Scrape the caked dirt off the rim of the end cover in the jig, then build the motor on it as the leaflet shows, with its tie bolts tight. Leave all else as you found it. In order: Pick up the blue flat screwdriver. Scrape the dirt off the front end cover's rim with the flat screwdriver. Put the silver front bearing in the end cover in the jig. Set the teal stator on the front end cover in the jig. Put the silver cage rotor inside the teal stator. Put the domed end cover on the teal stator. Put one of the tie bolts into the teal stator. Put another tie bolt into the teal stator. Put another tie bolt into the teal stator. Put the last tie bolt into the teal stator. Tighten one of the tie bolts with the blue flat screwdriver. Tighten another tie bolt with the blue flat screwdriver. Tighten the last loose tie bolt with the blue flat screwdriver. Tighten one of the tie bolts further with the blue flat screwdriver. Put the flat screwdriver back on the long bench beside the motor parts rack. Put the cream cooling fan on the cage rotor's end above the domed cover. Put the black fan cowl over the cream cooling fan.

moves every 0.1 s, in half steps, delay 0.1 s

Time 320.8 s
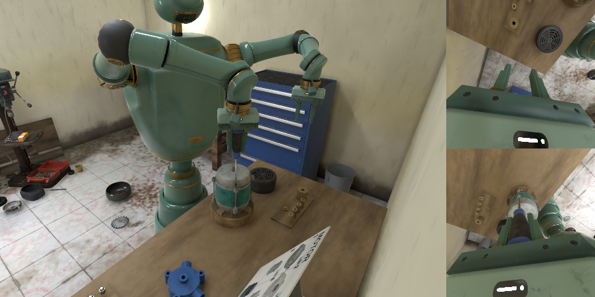C528 R511589422497600507405499470029e444516404 L579590484500600500409500541040e584525555

R496500499500396500500
R495500496498394499500
R496500495500394497500
R498500496500396500500
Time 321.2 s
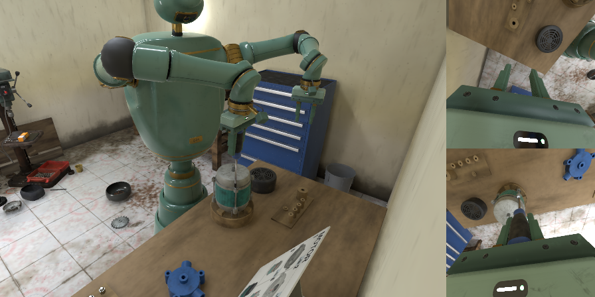C528 R511589422494600502456499410029e444524401 L579590484500600500409500541040e584525555

R498500496500396500500
R501498496500394500500
R501498496498396499500
R501500496500398497500
